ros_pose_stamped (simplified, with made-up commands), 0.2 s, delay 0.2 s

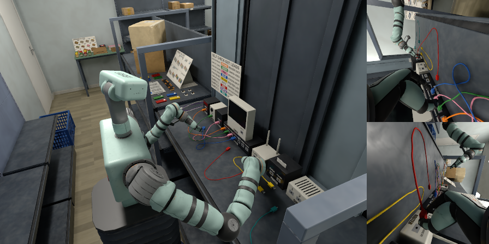R 568 -95 73, 69 16 -70, -22 97 0, 5, tips 13 27 104, 13 50 105, 5 38 53. L 436 258 116, 67 17 -72, -25 97 0, 14, tips 13 -21 104, 13 -58 105, 5 -37 62. Base. Camera -9 -773 882, 27 80 -53, 93 -36 -7
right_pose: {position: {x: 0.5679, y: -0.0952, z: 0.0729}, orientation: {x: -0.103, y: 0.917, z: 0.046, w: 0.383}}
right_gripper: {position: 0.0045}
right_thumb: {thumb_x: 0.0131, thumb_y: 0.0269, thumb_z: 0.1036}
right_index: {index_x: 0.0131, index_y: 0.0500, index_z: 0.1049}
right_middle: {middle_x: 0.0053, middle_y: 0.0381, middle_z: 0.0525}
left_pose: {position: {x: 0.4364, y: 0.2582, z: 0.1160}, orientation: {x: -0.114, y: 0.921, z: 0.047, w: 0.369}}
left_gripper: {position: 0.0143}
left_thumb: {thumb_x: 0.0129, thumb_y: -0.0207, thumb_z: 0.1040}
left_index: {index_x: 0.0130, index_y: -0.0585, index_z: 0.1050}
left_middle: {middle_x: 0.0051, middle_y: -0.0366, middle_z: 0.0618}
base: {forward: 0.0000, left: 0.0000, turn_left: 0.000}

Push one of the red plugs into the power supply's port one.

right_pose: {position: {x: 0.5685, y: -0.1887, z: 0.0772}, orientation: {x: -0.069, y: 0.921, z: 0.029, w: 0.381}}
right_gripper: {position: 0.0000}
right_thumb: {thumb_x: 0.0141, thumb_y: 0.0400, thumb_z: 0.0993}
right_index: {index_x: 0.0151, index_y: 0.0353, index_z: 0.0991}
right_middle: {middle_x: 0.0053, middle_y: 0.0383, middle_z: 0.0523}
left_pose: {position: {x: 0.4362, y: 0.2577, z: 0.1162}, orientation: {x: -0.115, y: 0.921, z: 0.048, w: 0.369}}
left_gripper: {position: 0.0146}
left_thumb: {thumb_x: 0.0127, thumb_y: -0.0207, thumb_z: 0.1040}
left_index: {index_x: 0.0125, index_y: -0.0589, index_z: 0.1051}
left_middle: {middle_x: 0.0047, middle_y: -0.0370, middle_z: 0.0618}
base: {forward: 0.0002, left: -0.0001, turn_left: 0.000}
